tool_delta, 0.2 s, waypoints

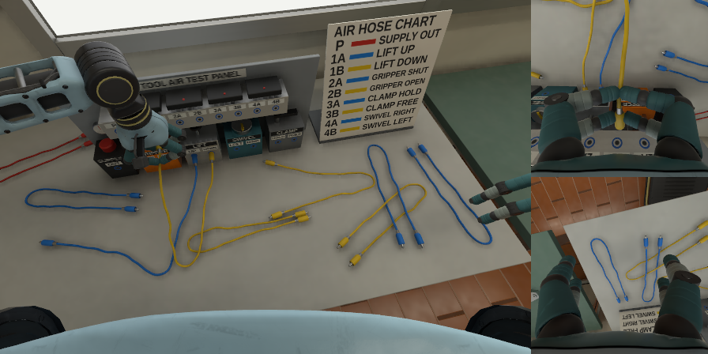R 449 424 184, 0 100 0, -100 0 0, 112, tips 19 -66 131, 19 66 131, -19 66 131, -19 -66 131. L -223 461 317, -1 100 6, -98 0 -21, 0, tips 19 7 108, 19 -7 108, -19 -11 108, -19 12 107. Base. Head 0 60. Camera 615, 0 86 51, 100 0 0

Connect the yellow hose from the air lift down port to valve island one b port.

R499500500500500500500t500500500i500500500m500500500r500500500 L487498497500500500500t500492493i500512489m500514490r500488490 B500500500 E499499
